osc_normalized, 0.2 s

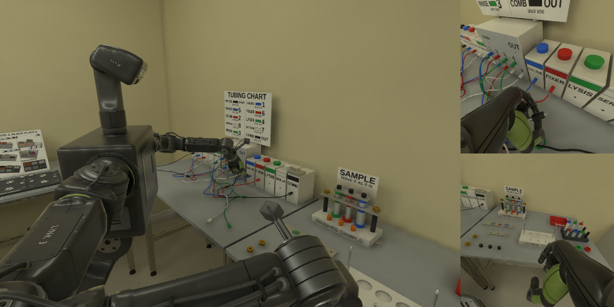R 426 -373 1068, -11 42 -90, 97 26 0, 17, tips 17 24 107, 17 69 107, 6 43 74, -10 40 66, -21 39 60. L 487 482 956, 42 -24 -88, -12 -97 20, 1, tips 17 -34 106, 19 -57 108, 7 -45 63, -10 -43 56, -22 -41 51. Base. Camera 236 -713 1445, 14 95 -28, 99 -15 -1

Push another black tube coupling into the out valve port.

[0.000, 0.000, 0.000, 0.000, 0.000, 0.000, 0.65, 0.000, 0.000, 0.000, 0.000, 0.000, 0.000, 0.000, 0.000, 0.000, 0.000, 0.000, 0.000, 0.000, 0.000, 0.000, -0.107, 0.063, 0.080, -0.090, 0.008, 0.260, 1.00, 0.000, 0.000, 0.000, 0.000, 0.000, 0.000, 0.000, 0.000, 0.000, 0.000, 0.000, 0.000, 0.000, 0.000, 0.000, 0.000, 0.000, 0.000]
